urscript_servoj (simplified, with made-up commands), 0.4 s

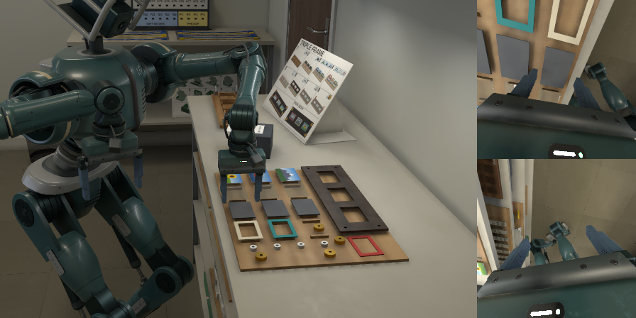R joints 117 72 -99 131 -73 97 -95, 320 -273 939, 0 0 -100, -44 -90 0, 110. L joints 105 8 -110 79 -72 76 16, 490 -2 853, 0 0 -100, -76 -65 0, 72. Torso joints 281. Base. Camera 1156 -1135 1513, -47 79 -39, 85 52 3
right: servoj([2.0381, 1.2622, -1.7250, 2.2877, -1.2695, 1.6955, -1.6558])
right: rq_move(0)
left: servoj([1.8279, 0.1471, -1.9215, 1.3749, -1.2518, 1.3266, 0.2744])
left: rq_move(88)
set_torso([0.281])
set_base([0.000, 0.000, 0.0000])

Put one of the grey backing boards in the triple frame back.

left: servoj([1.8189, 0.1482, -1.9266, 1.3815, -1.2607, 1.3143, 0.2784])
set_base([0.000, 0.000, 0.0002])
